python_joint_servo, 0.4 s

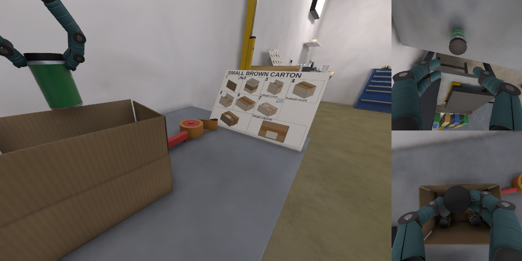R joints 118 9 -79 70 87 -66 139, 457 250 1082, 37 32 -87, 65 -76 0, 42, tips 0 -30 145, 12 29 147, -12 29 146. L joints 20 113 -57 66 -66 71 -158, 164 789 952, -27 16 -95, -53 -85 1, 58, tips 0 38 145, 12 -37 147, -12 -37 147. Torso joints 485. Base. Head 0 26. Camera 200 0 1072, 90 0 -44, 0 -100 0
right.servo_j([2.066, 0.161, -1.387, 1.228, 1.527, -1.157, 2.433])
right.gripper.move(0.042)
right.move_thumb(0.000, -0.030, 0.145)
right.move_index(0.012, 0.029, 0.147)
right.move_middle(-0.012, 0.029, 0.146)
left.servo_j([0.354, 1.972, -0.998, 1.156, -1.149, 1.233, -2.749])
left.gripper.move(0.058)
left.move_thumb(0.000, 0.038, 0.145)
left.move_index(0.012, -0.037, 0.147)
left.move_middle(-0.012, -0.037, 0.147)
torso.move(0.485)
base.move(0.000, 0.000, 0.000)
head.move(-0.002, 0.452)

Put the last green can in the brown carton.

right.servo_j([2.024, 0.150, -1.442, 1.218, 1.504, -1.100, 2.440])
right.gripper.move(0.027)
right.move_thumb(0.000, -0.017, 0.142)
right.move_index(0.012, 0.020, 0.145)
right.move_middle(-0.012, 0.019, 0.144)
left.servo_j([0.353, 1.938, -0.996, 1.149, -1.174, 1.221, -2.730])
left.gripper.move(0.066)
left.move_thumb(0.000, 0.042, 0.145)
left.move_index(0.012, -0.041, 0.147)
left.move_middle(-0.012, -0.041, 0.147)
